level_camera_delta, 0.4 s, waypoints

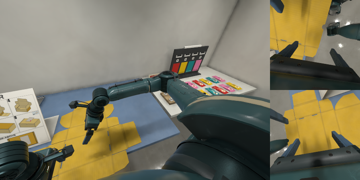R -235 435 257, -48 87 -16, -32 0 95, 110. L -269 447 80, -1 100 5, 31 5 -95, 110. Base. Head -39 37. Camera 551, 0 60 80, 100 0 0

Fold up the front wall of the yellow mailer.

R500500500 L500500500 B504475505
